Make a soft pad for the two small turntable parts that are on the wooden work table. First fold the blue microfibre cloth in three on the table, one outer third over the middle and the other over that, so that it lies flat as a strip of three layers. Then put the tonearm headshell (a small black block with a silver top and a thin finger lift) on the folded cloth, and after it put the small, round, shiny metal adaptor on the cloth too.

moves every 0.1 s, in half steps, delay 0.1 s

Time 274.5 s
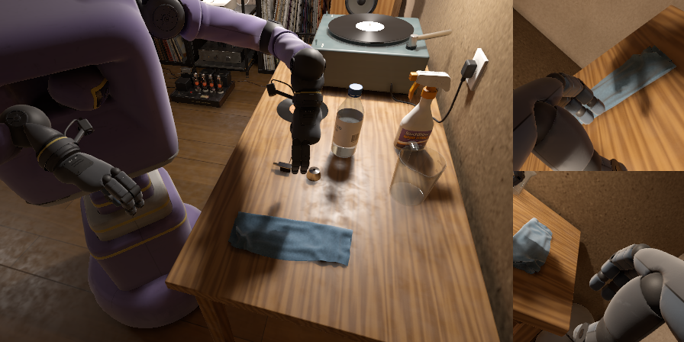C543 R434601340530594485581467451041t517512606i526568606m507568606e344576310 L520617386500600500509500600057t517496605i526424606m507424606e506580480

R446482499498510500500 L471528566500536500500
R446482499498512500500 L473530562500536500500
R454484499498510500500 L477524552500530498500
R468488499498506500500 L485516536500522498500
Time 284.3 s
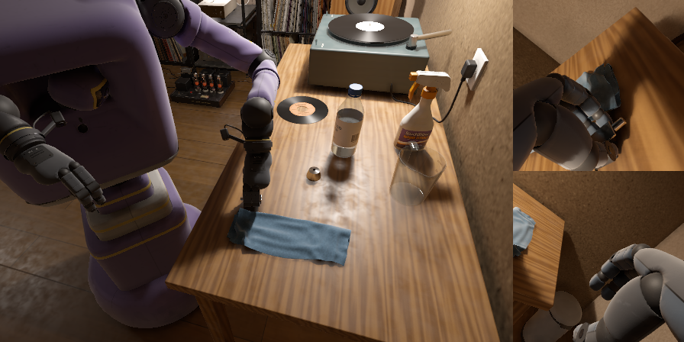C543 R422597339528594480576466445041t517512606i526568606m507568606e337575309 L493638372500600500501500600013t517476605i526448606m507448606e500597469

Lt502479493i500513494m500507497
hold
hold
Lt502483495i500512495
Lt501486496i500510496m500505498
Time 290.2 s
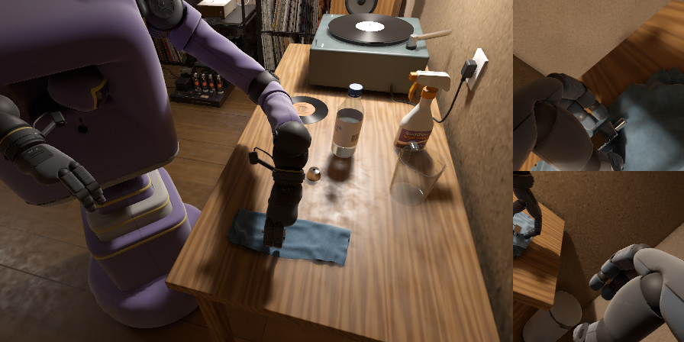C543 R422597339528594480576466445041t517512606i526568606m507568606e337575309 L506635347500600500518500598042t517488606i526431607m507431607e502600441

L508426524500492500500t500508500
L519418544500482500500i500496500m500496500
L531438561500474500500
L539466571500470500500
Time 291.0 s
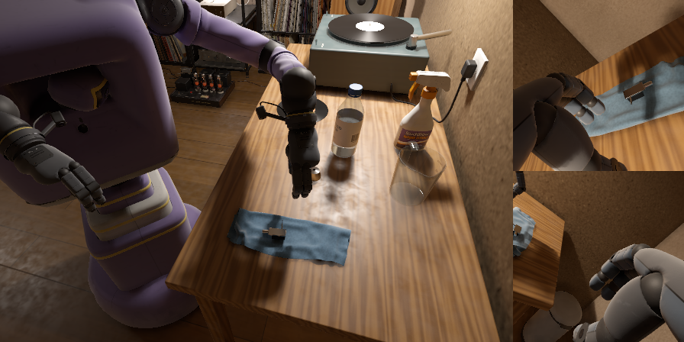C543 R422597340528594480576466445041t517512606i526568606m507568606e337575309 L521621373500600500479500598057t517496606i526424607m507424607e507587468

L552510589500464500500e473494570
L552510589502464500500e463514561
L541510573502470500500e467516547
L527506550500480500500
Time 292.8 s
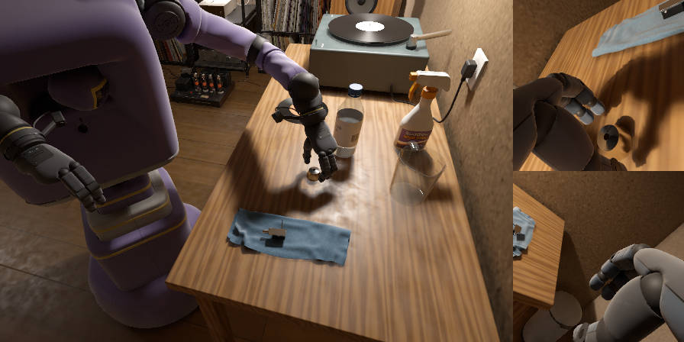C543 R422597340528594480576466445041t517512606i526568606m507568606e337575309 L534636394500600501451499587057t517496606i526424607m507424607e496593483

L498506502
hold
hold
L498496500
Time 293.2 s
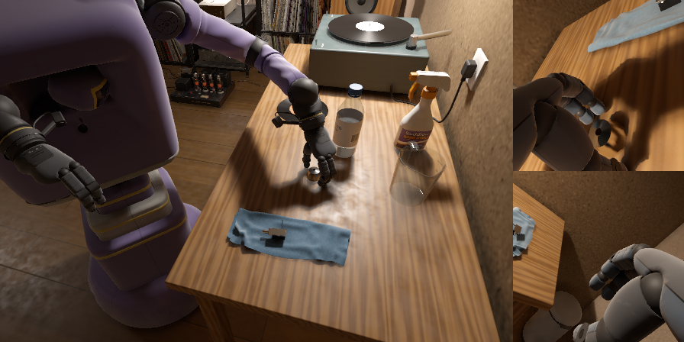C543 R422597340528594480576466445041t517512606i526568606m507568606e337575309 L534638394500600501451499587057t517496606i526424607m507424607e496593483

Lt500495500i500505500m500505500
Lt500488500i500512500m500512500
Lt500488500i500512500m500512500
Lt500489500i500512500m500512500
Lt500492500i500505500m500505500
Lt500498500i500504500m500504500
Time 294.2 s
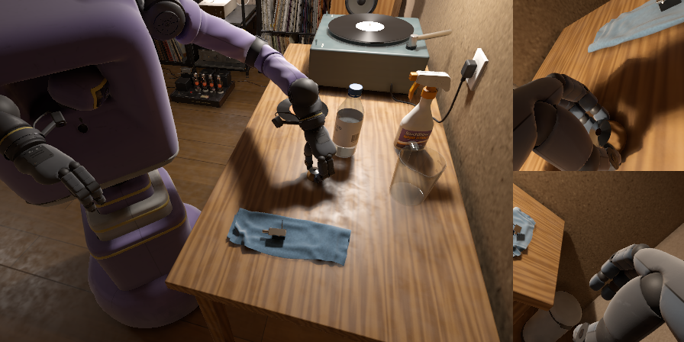C543 R422597340528594480576466445041t517512606i526568606m507568606e337575309 L534638394500600501451499587027t516482606i526439606m507439606e496593483

Li500516495m500509498
Lt505483496i500514496m500508498
Lt505485497i500512497
Lt505488497i500509497m500505498
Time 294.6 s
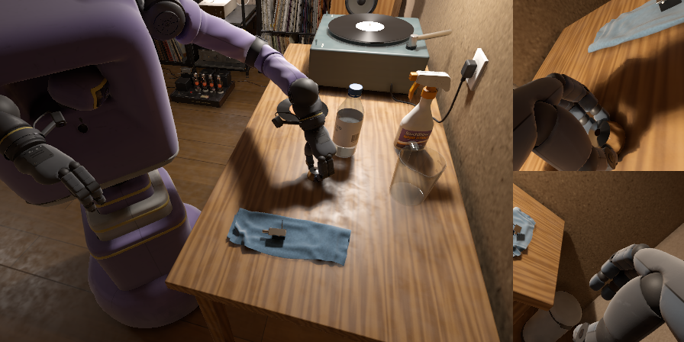C543 R422597340528594480576466445041t517512606i526568606m507568606e337575309 L534638394500600501451500587026t514482605i526440606m507440606e496593483

Lt505490498i500507498m500504499
Lt505492499i500506499
Lt504492499i500505499m500503499
hold
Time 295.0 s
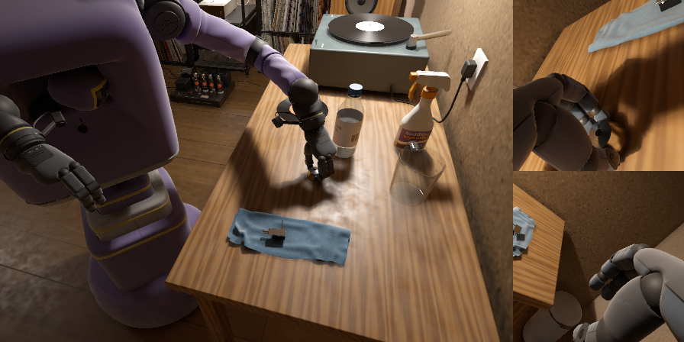C543 R422597340528594480576466445041t517512606i526568606m507568606e337575309 L534638394500600501451499587028t516483606i526440607m507440607e496593483

hold
Lt502495499i500503499m500502499
Lt500499500i500501500m500501500
Lt500502500i500498500m500498500
Lt500504500i500496500m500496500
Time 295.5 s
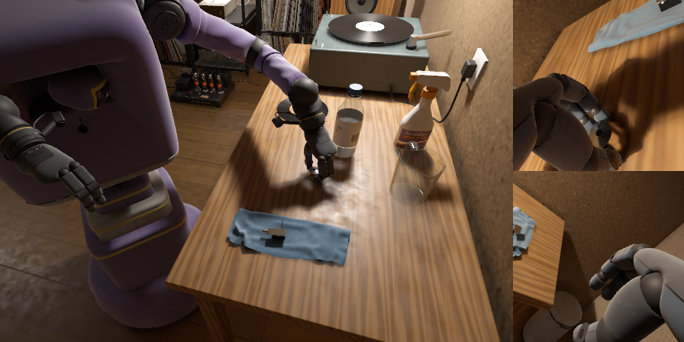C543 R422597339528594480576466445041t517512606i526568606m507568606e337575309 L534638394500600501451499587030t516485606i526439607m507439607e496593483

Lt500504500i500495500m500495500
hold
Lt501500500i500497500m500497500
hold
L496496500
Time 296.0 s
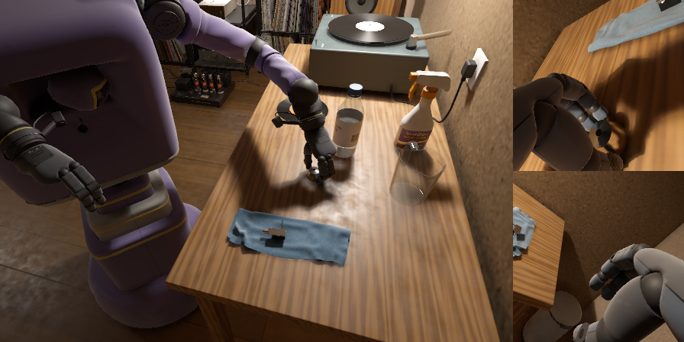C543 R422597340528594480576466445041t517512606i526568606m507568606e337575309 L534638394500600501451499587038t517488606i526434607m507434607e496593483

L492498500t500499500
L490498500t500499500
hold
hold
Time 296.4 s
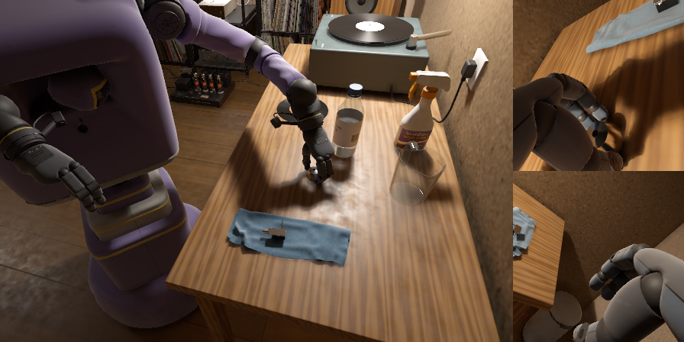C543 R422597340528594480576466445041t517512606i526568606m507568606e337575309 L533638394500600501451499587037t517487606i526433607m507433607e496593483

hold
Lt500495500i500505500m500505500
hold
L498496500t500495500i500505500m500505500
Lt499500500i500502500m500501500
Lt500490498i500507498m500503499
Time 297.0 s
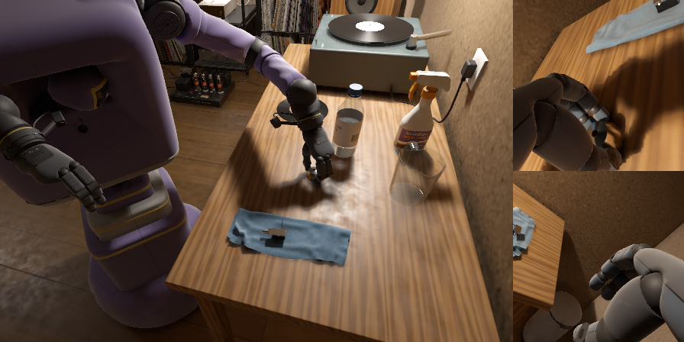C543 R422597340528594480576466445041t517512606i526568606m507568606e337575309 L533638394500600501451499587030t517484606i526438607m507438607e496593483

Lt501479495i500514495m500507498
Lt503471490i500519492m500510496
Lt502474492i500518493m500509497
Li500519493m500511497
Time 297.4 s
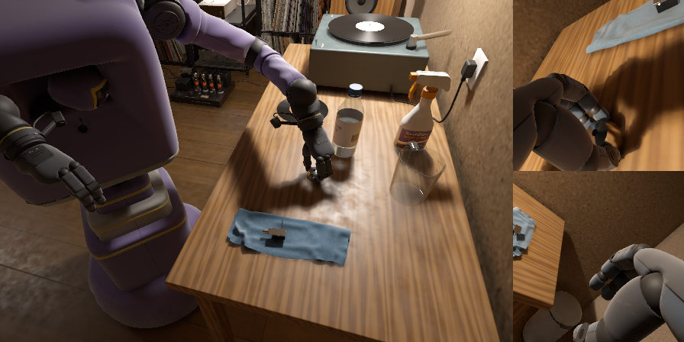C543 R422597340528594480576466445041t517512606i526568606m507568606e337575309 L533638394500600501451499587026t518480605i526439606m507439606e496593483

Lt501477493i500518494m500510498
Lt501478494i500516495m500509498
Lt501481495i500514496m500507498
Lt500484496i500511496m500506498
Lt500487497i500510497m500505499
Lt500489498i500509498
Li500508498m500504499
hold
L498488502
L498468502
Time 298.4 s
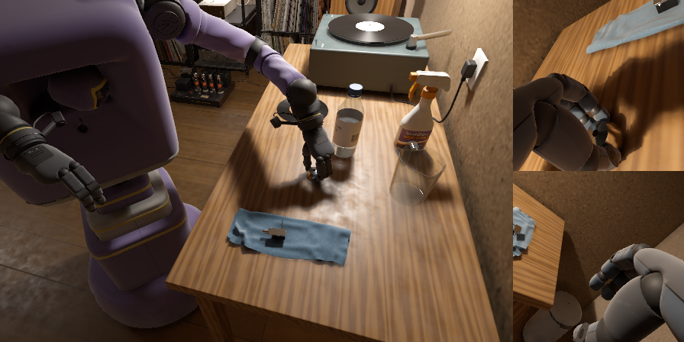C543 R422597340528594480576466445041t517512606i526568606m507568606e337575309 L533638394500600501451499587027t517482606i526439607m507439607e496593483

L496448490500504500500
L491438464500508500500
L489448438500514500500
L489470420498520500500
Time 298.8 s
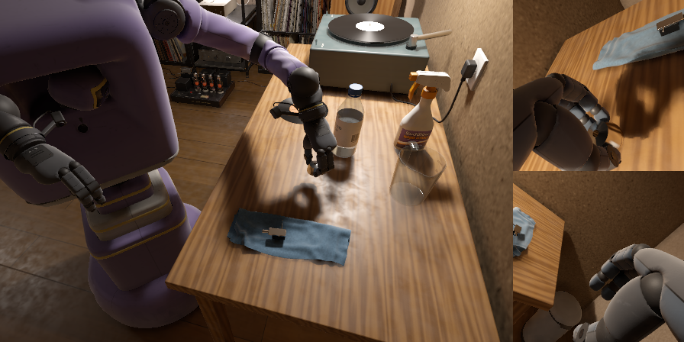C543 R422597340528594480576466445041t517512606i526568606m507568606e337575309 L532627386500600501456499590027t517482606i526439607m507439607e502589478

L487488412498524500500
L484494404498526500500
L484494398498526500500
L484494396498526500500
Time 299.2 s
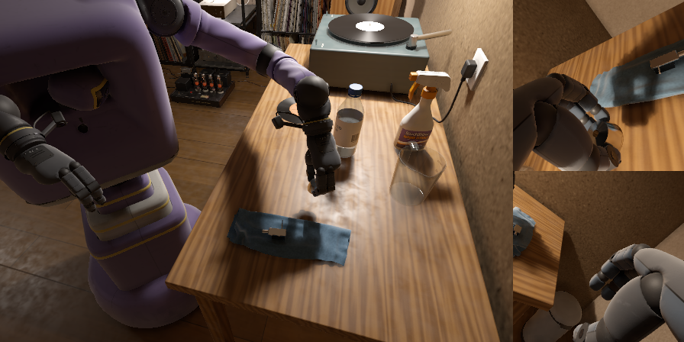C543 R422597340528594480576466445041t517512606i526568606m507568606e337575309 L530627366499600500473500596027t517482606i526439607m507439607e506593459

L484494398498526500500
L484500402498524498500
L485508416498520498500
L489520450498512500500
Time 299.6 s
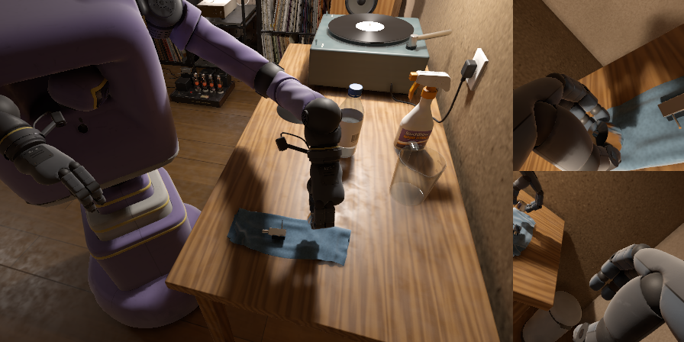C543 R422597339528594480576466445041t517512606i526568606m507568606e337575309 L527628345500600500491500600027t518482606i526439607m507439607e505596437

L496526482
L498518500
L498504502t499489498
hold
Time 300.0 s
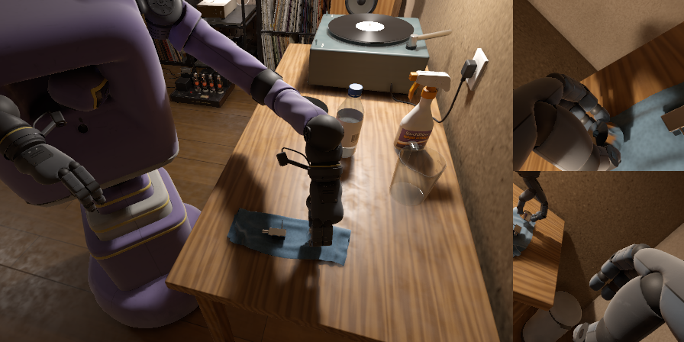C543 R422597340528594480576466445041t517512606i526568606m507568606e337575309 L526632342499600500493500600027t517482606i526439607m507439607e504597435

hold
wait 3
L500494502
hold
L498496502
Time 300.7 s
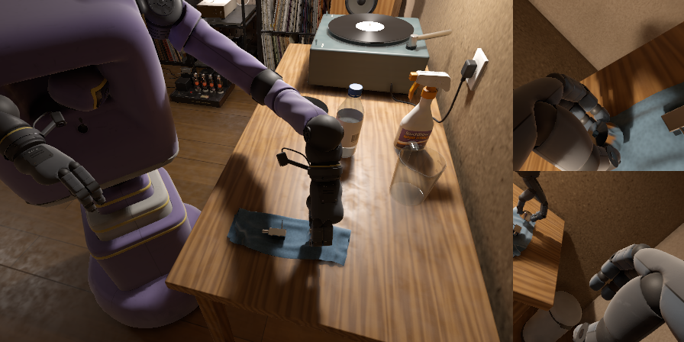C543 R422597339528594480576466445041t517512606i526568606m507568606e337575309 L527632342499600500493500600027t517482606i526439607m507439607e504597435

hold
hold
L498502502
L498508502
L498514500
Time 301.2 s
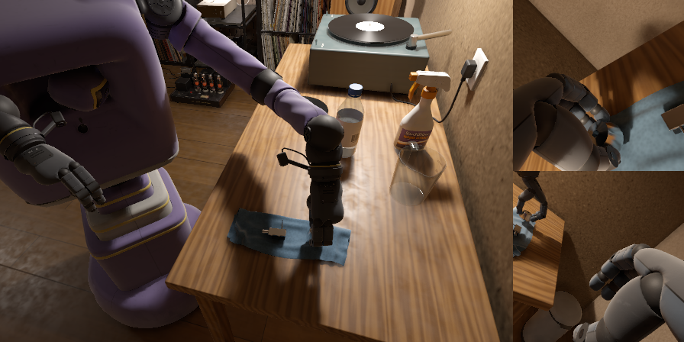C543 R422597339528594480576466445041t517512606i526568606m507568606e337575309 L527633343499600500493500600027t517482606i526439607m507439607e504597435

L498518500
L498514500
L498508502
L498504502
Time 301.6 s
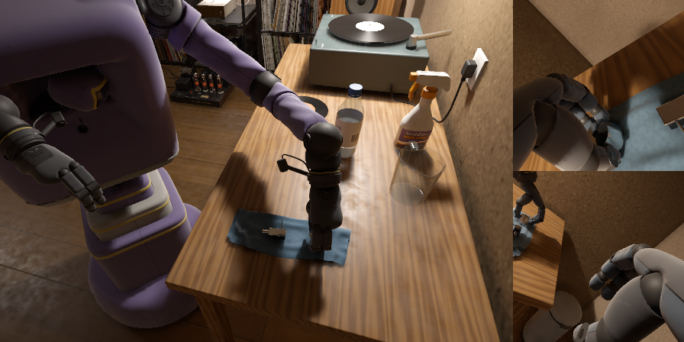C543 R422597339528594480576466445041t517512606i526568606m507568606e337575309 L527637342499600500493500600027t517482606i526439607m507439607e503598435

hold
Lt501487497i500509497m500506498
hold
hold
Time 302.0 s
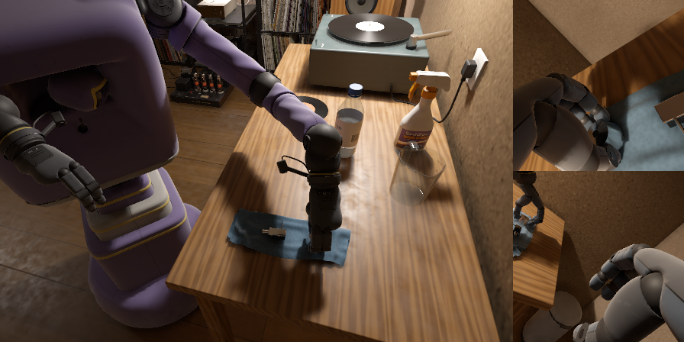C543 R422597339528594480576466445041t517512606i526568606m507568606e337575309 L526637342499600500493500600027t517482606i526440606m507439607e503599435

Lt500490498i500506498m500503499
Lt500498500i500499500m500497500
Lt499506500i500492500m500492500
Lt499508500i500491500m500491500
Lt499508500m500492500
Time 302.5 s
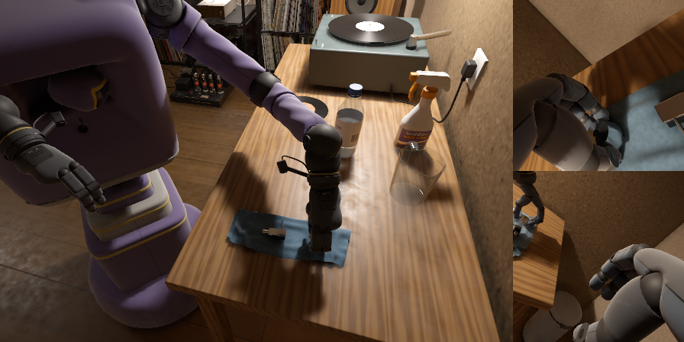C543 R422597339528594480576466445041t517512606i526568606m507568606e337575309 L526637342499600500493500600033t517484606i526435607m507435607e503599435

Lm500496500
Lt500502500i500499500m500499500
hold
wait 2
L498478502
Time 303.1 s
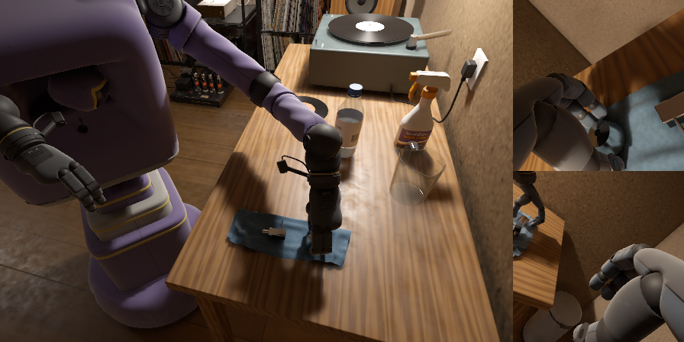C543 R422597339528594480576466445041t517512606i526568606m507568606e337575309 L527637342499600500493500600045t516490606i526430607m507430607e503599435

L498456502
L496432506
L492418512
L485420532500498500500
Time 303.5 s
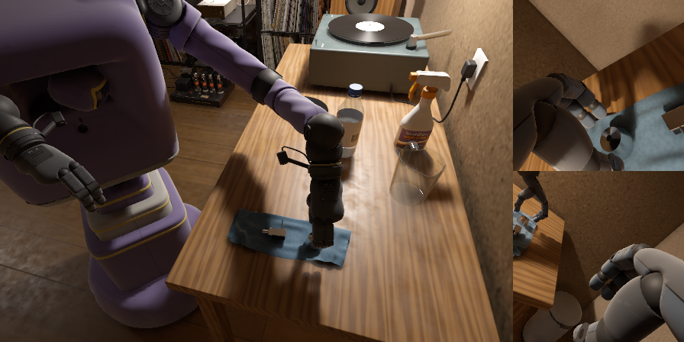C543 R422597339528594480576466445041t517512606i526568606m507568606e337575309 L526627343500600499493501600045t516490606i526430607m507430607e506595436

L477432552502496500500
L473444566502496498500
L471448570500496498500
L469452573500496500500
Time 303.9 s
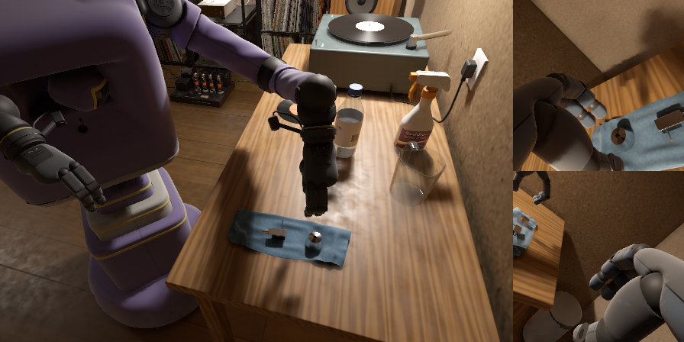C543 R422597340528594480576466445041t517512606i526568606m507568606e337575309 L522613354501600500490500599045t516490606i526430607m507430607e509591449

L469452573502494500500e507478564
L469452573502494500500e505474562
L469454571
L477464554500496500500
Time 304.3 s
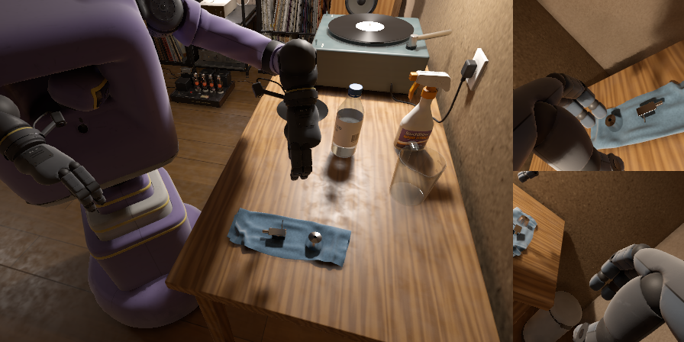C543 R422597339528594480576466445041t517512606i526568606m507568606e337575309 L516603370501600500486500599045t517490606i526430607m507430607e510584464

L485476536
L490486518
hold
hold
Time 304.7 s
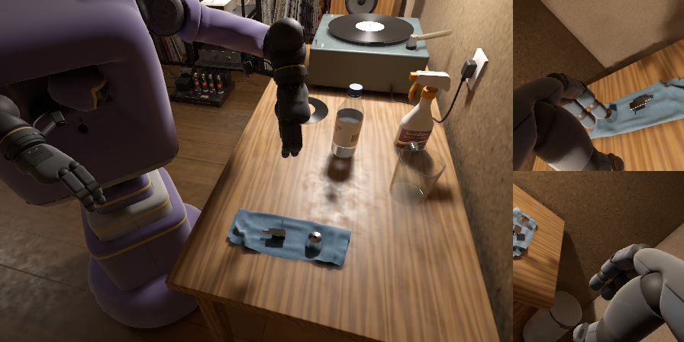C543 R422597339528594480576466445041t517512606i526568606m507568606e337575309 L513599376501600499484501599045t516490606i526430607m507430607e510582468

hold
L498498502
hold
hold
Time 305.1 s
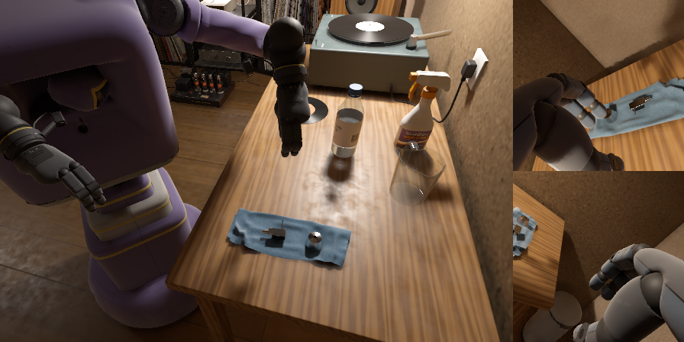C543 R422597339528594480576466445041t517512606i526568606m507568606e337575309 L513599376501600500484500599045t516490606i526430607m507430607e510582468

hold
hold
hold
hold
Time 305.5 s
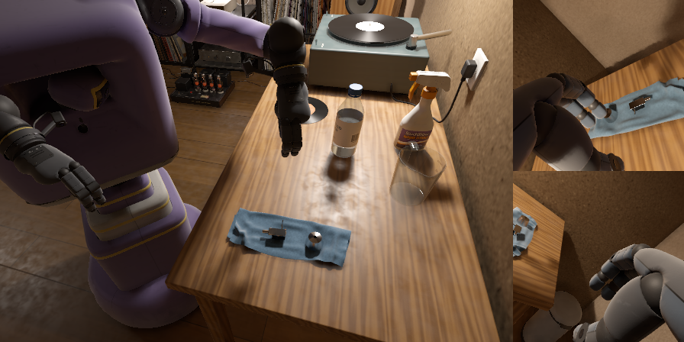C543 R422597340528594480576466445041t517512606i526568606m507568606e337575309 L513599376501600500484500599045t516490606i526430607m507430607e510582468

done
